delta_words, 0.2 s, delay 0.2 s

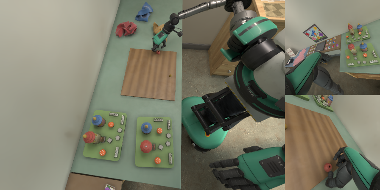R 93 757 675, 0 100 0, -87 0 -49, 24, tips 16 20 106, 16 74 108, 6 44 74, -10 40 66, -21 39 60. L 248 435 -27, 0 100 0, 92 0 39, 96, tips 15 12 123, 21 -106 124, 4 -106 125, -13 -107 122, -28 -104 102. Base. Camera 797, -3 92 39, 100 3 0

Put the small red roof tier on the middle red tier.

R left 1 down 26 near 1 cw 1t500500500m500500500r500500500l500501499 L right 0 B500500500
